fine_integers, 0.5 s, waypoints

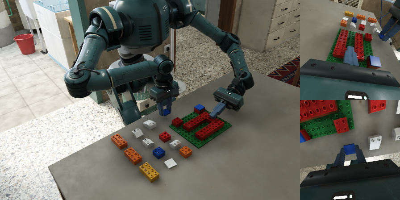R 365 -163 41, 1 2 -100, -2 -100 -2, 31. L 516 -43 40, -1 -92 -40, -100 1 -1, 0. Base. Camera 952 -687 626, -66 50 -56, 63 78 -4
36494,-16328,4073,-31189,288,-212,3079,51582,-4295,3982,14913,-15234,9862,0,0,0,0

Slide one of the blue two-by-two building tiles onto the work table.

35720,-16645,1236,-31401,295,-17,47,51521,-4159,2713,15125,-15352,9657,0,2,0,0
